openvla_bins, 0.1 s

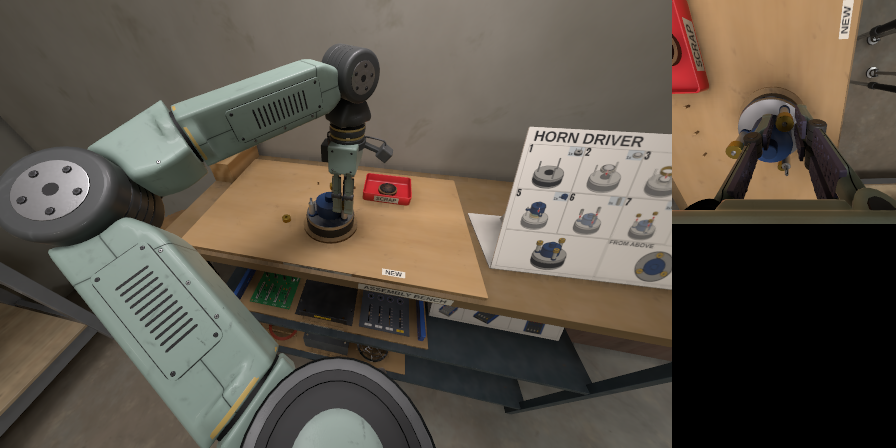R 20 -53 512, 0 71 70, -25 68 -69, 27. Base. Camera 437, 0 -71 -70

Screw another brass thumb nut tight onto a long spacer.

128 128 128 128 98 99 58 128 128 128
